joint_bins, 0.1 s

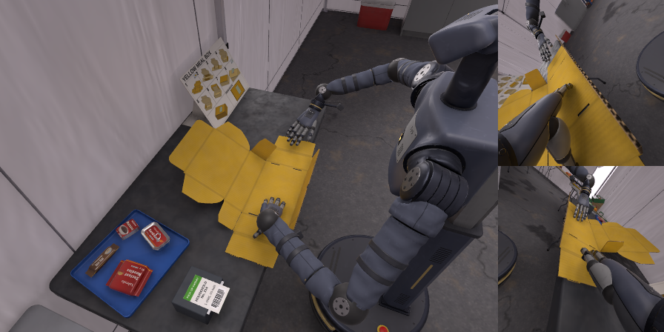R joints 27 64 -53 84 119 -50 -85, 456 -318 764, 6 16 -98, 30 94 17, 29, tips 55 104 74, 27 143 97, 4 152 104, -18 145 98, -40 122 85. L joints 18 41 -38 99 71 -59 -69, 456 164 748, 24 -1 -97, 1 100 -1, 96, tips -16 28 106, 29 -144 96, 5 -153 102, -18 -143 100, -34 -118 92. Torso joints 701. Base. Camera 260 770 1759, 28 -62 -73, -92 -38 -3

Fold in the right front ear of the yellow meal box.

111 140 132 143 136 146 127 77 128 128 128 128 128 128 128 128 128 128 128 128 128 128 128 128 128 128 128 128 128 128 255 128 128 128 128 128 128 128 128 128 128 128 128 128 128 128 128 128 128 128
